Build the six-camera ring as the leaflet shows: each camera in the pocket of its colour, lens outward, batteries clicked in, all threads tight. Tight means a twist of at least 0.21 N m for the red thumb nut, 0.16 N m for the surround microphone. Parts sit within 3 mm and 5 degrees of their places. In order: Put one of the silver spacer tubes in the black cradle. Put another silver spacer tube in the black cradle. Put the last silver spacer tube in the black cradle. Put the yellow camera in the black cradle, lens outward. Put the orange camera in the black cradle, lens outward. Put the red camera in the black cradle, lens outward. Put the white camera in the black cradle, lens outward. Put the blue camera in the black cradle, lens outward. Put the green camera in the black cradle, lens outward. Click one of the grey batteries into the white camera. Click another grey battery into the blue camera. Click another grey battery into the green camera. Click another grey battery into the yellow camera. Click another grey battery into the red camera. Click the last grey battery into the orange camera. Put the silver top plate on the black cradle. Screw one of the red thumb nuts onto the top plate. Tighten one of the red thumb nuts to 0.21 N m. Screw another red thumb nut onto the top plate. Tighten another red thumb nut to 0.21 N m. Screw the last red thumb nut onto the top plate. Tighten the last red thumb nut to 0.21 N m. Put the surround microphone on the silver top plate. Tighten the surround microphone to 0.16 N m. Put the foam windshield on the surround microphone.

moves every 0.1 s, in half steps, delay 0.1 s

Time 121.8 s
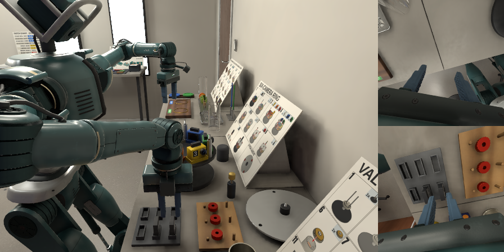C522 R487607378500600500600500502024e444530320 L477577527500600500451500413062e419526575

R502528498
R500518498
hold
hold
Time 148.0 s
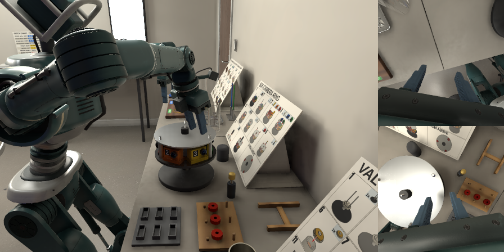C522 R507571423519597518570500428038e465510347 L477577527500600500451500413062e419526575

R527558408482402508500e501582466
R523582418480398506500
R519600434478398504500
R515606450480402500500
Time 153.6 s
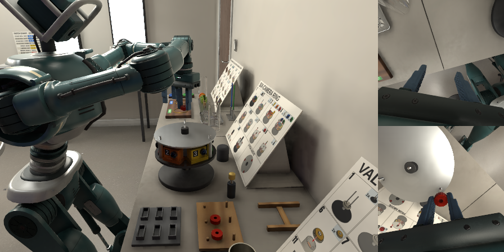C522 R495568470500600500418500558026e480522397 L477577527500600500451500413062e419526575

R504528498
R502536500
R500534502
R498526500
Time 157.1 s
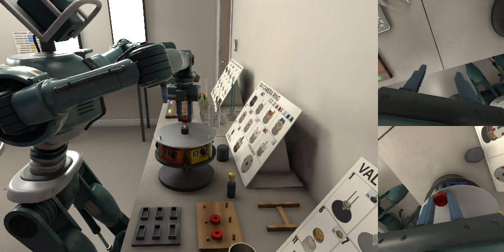C522 R495580470500600500592500462026e479519397 L477577527500600500451500413062e419526575

R502502502500616500500
R502502502500616500500
R502502502500616500500
R502502502500618500500
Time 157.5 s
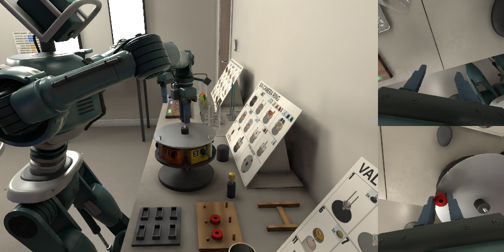C522 R495580470500600500534500406026e477514398 L477577527500600500451500413062e419526575

R502502500500616500500
R502502500500616500500
R502502500500618500500
R502502500500618500500
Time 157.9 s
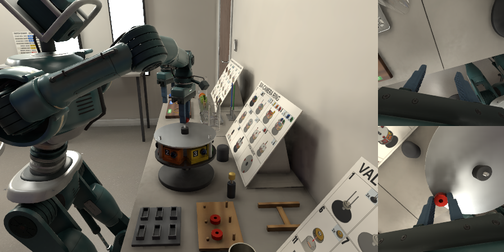C522 R495580470500600500453500412026e476510399 L477577527500600500451500413062e419526575

R502502500500616500500e484470514
R500502500500608500500
R500502500500570500500
R500502498500528500500
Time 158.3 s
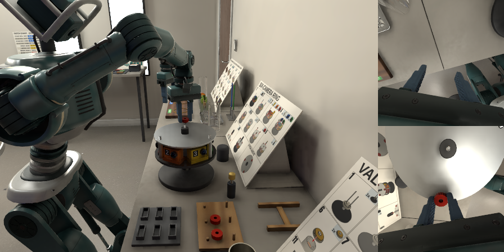C522 R495580470500600500404500471026e473504401 L477577527500600500451500413062e419526575

hold
hold
R500502498498498500515
R500502500498498500510
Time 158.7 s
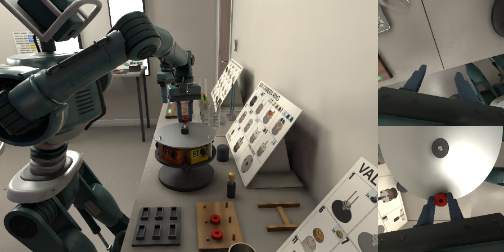C522 R495580470500600501403500476026e472503402 L477577527500600500451500413062e419526575

hold
hold
R500500500502492500500
R500500500502454500500
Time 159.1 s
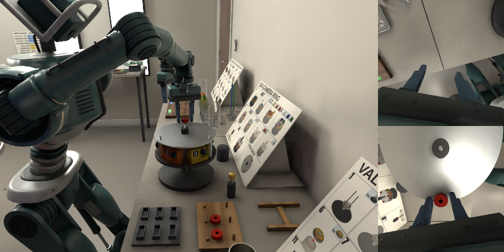C522 R495581470500600500403500475036e472504402 L477577527500600500451500413062e419526575

R500500500500412500500
R500500500500390500500
R502500500500384500500
R500500500500384500500
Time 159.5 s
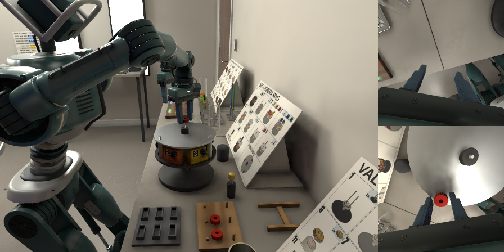C522 R495581470499600500435500424036e474507400 L477577527500600500451500413062e419526575

R500500502500384500500
R500500500500384500500
R500500500500384500500
R500500500500384500500
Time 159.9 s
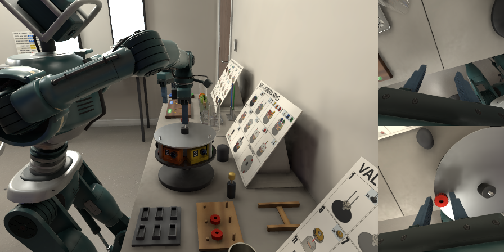C522 R495580470499600500513500401036e477512399 L477577527500600500451500413062e419526575

R500500500500382500500
R500502500500382500500
R500502500502384500500
R500500498500384500500
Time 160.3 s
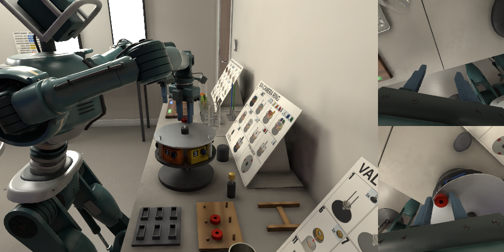C522 R495581470500600499583500444036e479517398 L477577527500600500451500413062e419526575

R500498498500384500500e504512498
R500500500500384500500
R502500500500384500500
R502500500500384500500
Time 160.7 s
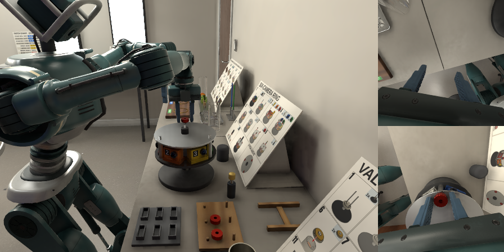C522 R495580470500600500597500524036e480520397 L477577527500600500451500413062e419526575

R502500500500384500500
R500500500500384500500
R500498500500384500500
R498498500500384500500
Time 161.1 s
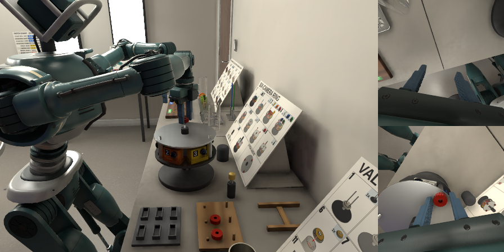C522 R495580470500600500548500588036e480524396 L477577527500600500451500413062e419526575

R498500500500384500500
R498500500500384500500
R500500500500384500500e500502498
R500500500500384500500
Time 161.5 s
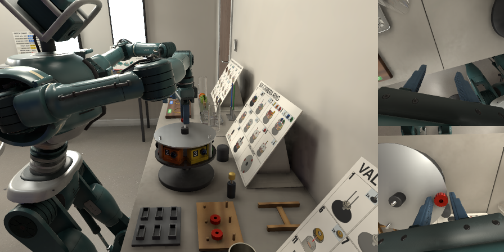C522 R495580470500600501467500595036e481526396 L477577527500600500451500413062e419526575

R500500500498392500500
R500500500498430500500
R500500500500472500500
hold
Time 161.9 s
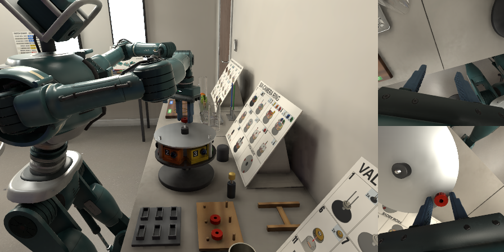C522 R495580470500600500419500558036e481527396 L477577527500600500451500413062e419526575

R500500500500500500481
hold
hold
hold
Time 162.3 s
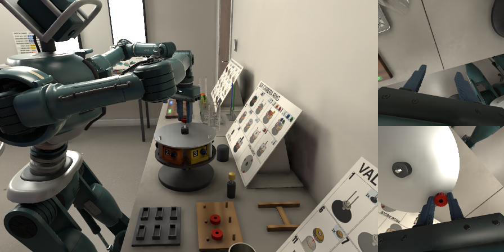C522 R495580470500600500418500557027e481527396 L477577527500600500451500413062e419526575

R500500500500508500500
R500500500500548500500
R500500500500590500500
R500500500500612500500
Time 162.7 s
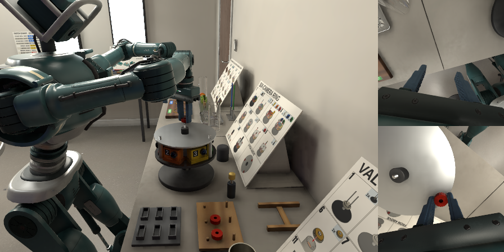C522 R495580470500600500433500574027e481527396 L477577527500600500451500413062e419526575

R500500500500616500500
R500500500500616500500
R500500500500616500500
R500500500500616500500
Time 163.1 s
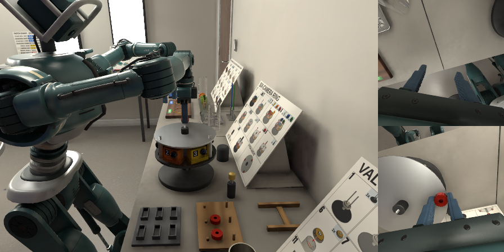C522 R495580470500600500509500600027e481525396 L477577527500600500451500413062e419526575

R500500500500616500500
R500500500500616500500e496482502
R500500500500618500500
R500500500500616500500
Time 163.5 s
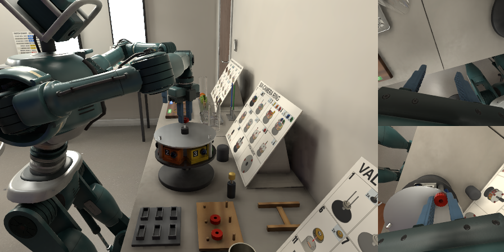C522 R495580470500600500580500560027e480523396 L477577527500600500451500413062e419526575

R500500500500616500500
R500500500500616500500
R500500500500616500500
R500502500500616500500
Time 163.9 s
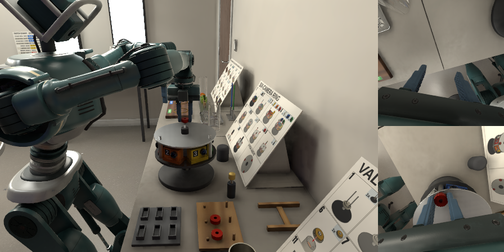C522 R495580470500600500598500481027e479520397 L477577527500600500451500413062e419526575

R502502500500616500500e492476504
R502502500500616500500
R502502502500616500500
R502502500500616500500
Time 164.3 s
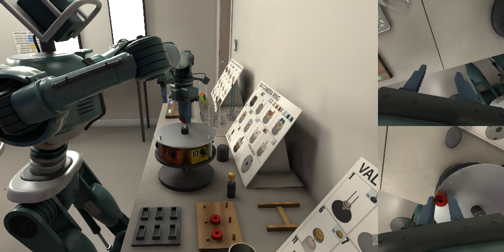C522 R495580470500600500551500414027e478515398 L477577527500600500451500413062e419526575

R502502500500616500500
R502502500500616500500
R502502500500616500500
R500502500500616500500
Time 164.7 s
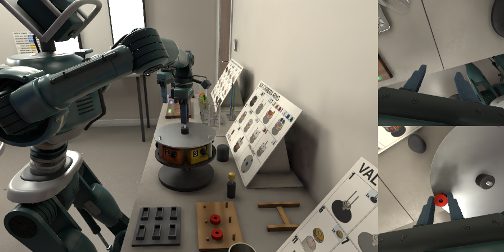C522 R495580470500600500471500404027e476511399 L477577527500600500451500413062e419526575

R500502500500608500500
R500502500500570500500
R500502500500528500500
hold
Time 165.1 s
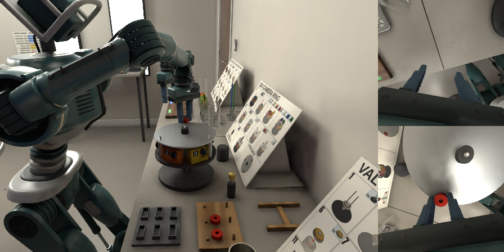C522 R495580470500600500421500439027e474507400 L477577527500600500451500413062e419526575

R500502500500500500500
hold
R500502500500498500515
R500502500500498500509
hold
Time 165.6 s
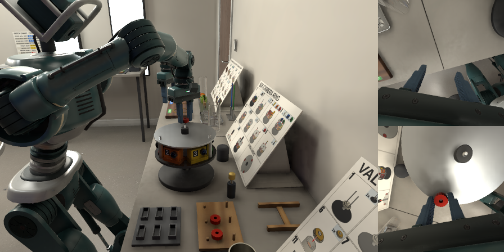C522 R495581470500600500420500440034e474507400 L477577527500600500451500413062e419526575

hold
R500500500500492500500
R500500500500454500500
R500498500500412500500
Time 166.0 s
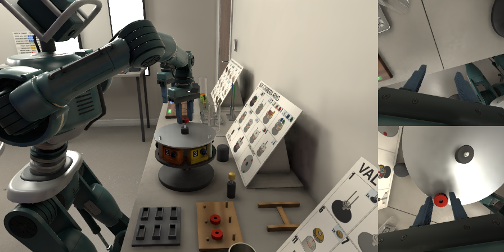C522 R495581470500600500424500435036e474507400 L477577527500600500451500413062e419526575

R500500500500388500500
R500500500500384500500
R500500500500384500500
R500498498500384500500
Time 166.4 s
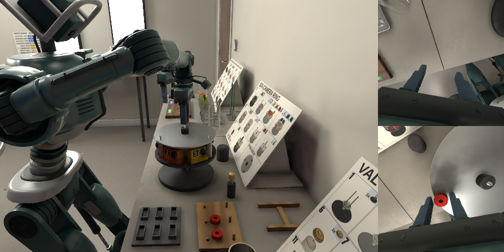C522 R495581470500600500492500400036e477512398 L477577527500600500451500413062e419526575

R500500498500384500500e506514494
R500500500500384500500
R500500502500382500500
R500500502500384500500
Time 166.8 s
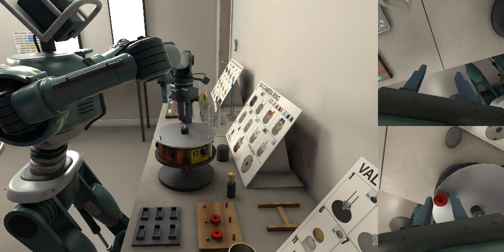C522 R495580470500600500569500428036e478515397 L477577527500600500451500413062e419526575

R500502500500386500500
R500500498500384500500
R500500498500382500500
R502500500500384500500
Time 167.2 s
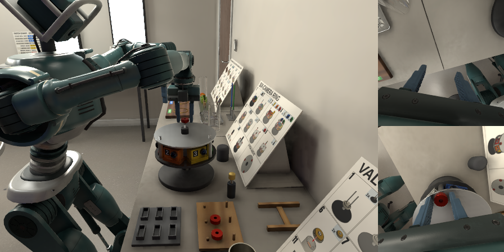C522 R495580470500600500600500502036e479520397 L477577527500600500451500413062e419526575

R500500500500384500500
R500500500500384500500
R500500500500382500500
R500500500500382500500
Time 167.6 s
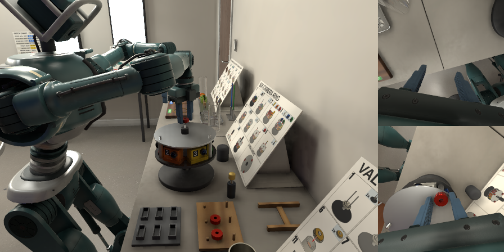C522 R495580470500600500566500575036e480523396 L477577527500600500451500413062e419526575

R500500500500384500500
R500500502500384500500
R500500502500384500500e500504502
R500500500500384500500
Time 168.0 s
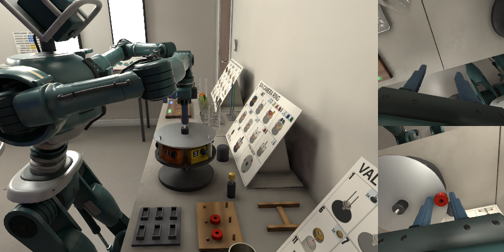C522 R495580470500600501488499599036e481526396 L477577527500600500451500413062e419526575

R500500500500384500500
R500500500500392500500
R500500500500430500500
R500500500498472500500
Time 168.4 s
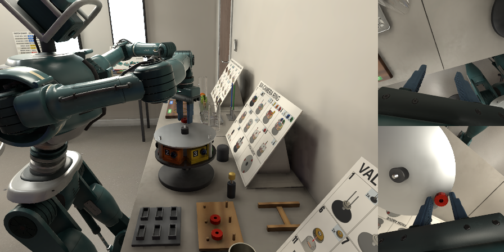C522 R495580470500600501421499562036e481528396 L477577527500600500451500413062e419526575

R500500500
R500500500500500500482
hold
hold
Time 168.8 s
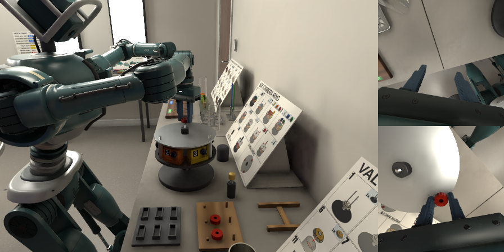C522 R495580470500600500418500557027e481528396 L477577527500600500451500413062e419526575

hold
R500500500500508500500
R500500500500546500500
R500500500500588500500
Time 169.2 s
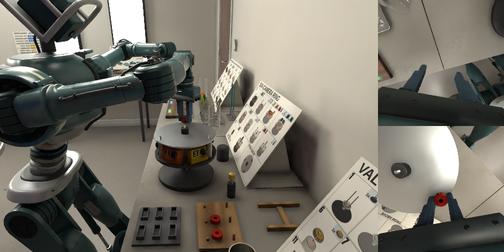C522 R495580470500600500421500562026e481528396 L477577527500600500451500413062e419526575

R500500500500612500500
R500502500500616500500
R500502500500616500500
R500502500500616500500
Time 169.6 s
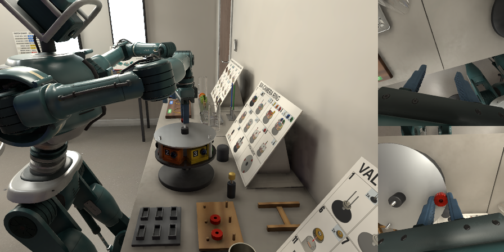C522 R495580470500600500488500599026e481526396 L477577527500600500451500413062e419526575

R500502500500618500500e496480500
R502502500500616500500
R502502500500616500500
R500502500500616500500
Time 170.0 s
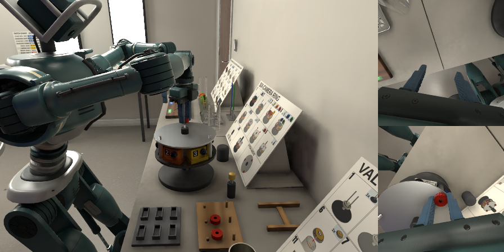C522 R495580470500600500565500576026e480523396 L477577527500600500451500413062e419526575

R502502500500616500500
R502502500500618500500
R502502500500618500500
R502502500500618500500
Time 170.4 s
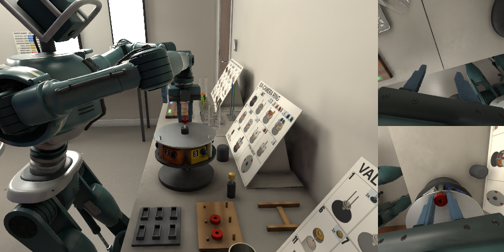C522 R495580470500600500600500502026e480521396 L477577527500600500451500413062e419526575

R502502500500616500500
R502502500500616500500
R502502500500618500500
R502502500500616500500
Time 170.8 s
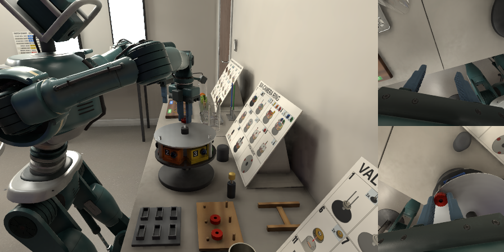C522 R495580470500600500568500427026e479517397 L477577527500600500451500413062e419526575

R502502500500616500500e490472508
R502502500500616500500
R502502500500616500500
R500502500500618500500
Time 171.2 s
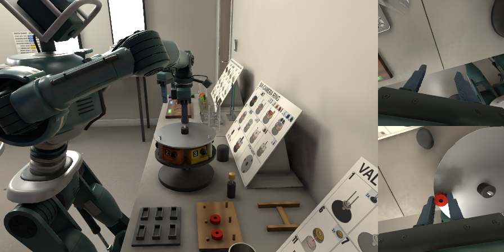C522 R495580470500600500492500400026e477512398 L477577527500600500451500413062e419526575

R500502500500618500500
R502502500500608500500
R502502500500570500500
hold
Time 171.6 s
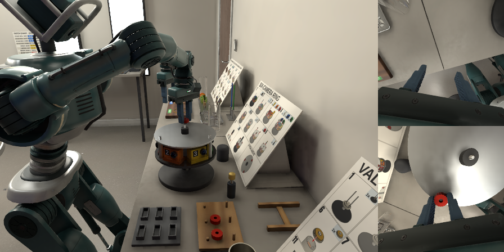C522 R495581470500600500424500435026e475508400 L477577527500600500451500413062e419526575

R500502500500504500500
hold
hold
R502502500500498500515
R502502500500498500510
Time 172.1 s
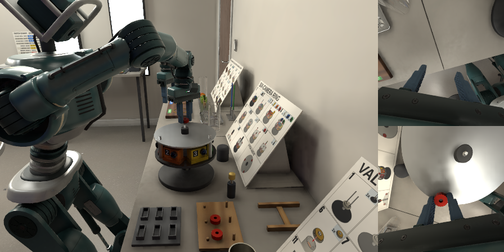C522 R495581470500600500420500440026e474507400 L477577527500600500451500413062e419526575

hold
hold
R498498500500492500500
R498500500500454500500
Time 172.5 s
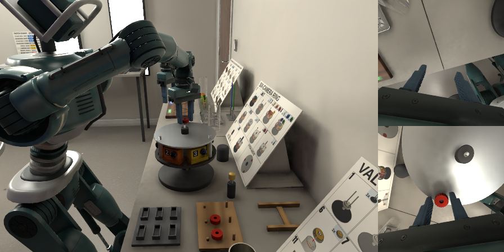C522 R495581470500600500421500439036e474508400 L477577527500600500451500413062e419526575

R498500502500412500500
R500502502500390500500
R500500500500384500500
R500500500500384500500
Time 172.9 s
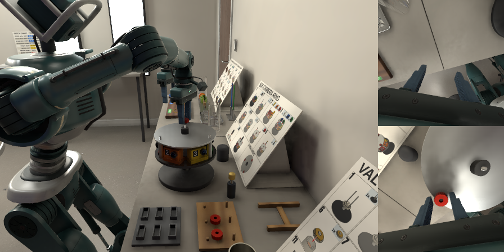C522 R495581470500600500461500408036e476511399 L477577527500600500451500413062e419526575

R500498500500384500500
R502500498500384500500
R502500500500382500500
R500500500500384500500
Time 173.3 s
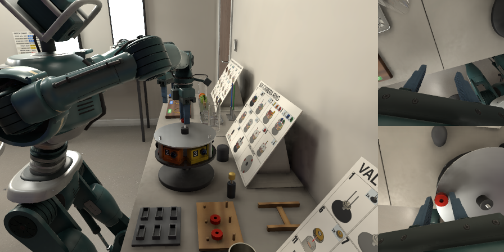C522 R495581470500600500543500410036e478516398 L477577527500600500451500413062e419526575

R500500502500384500500
R500500500500384500500
R500502498500382500500
R500500498500384500500e502508494
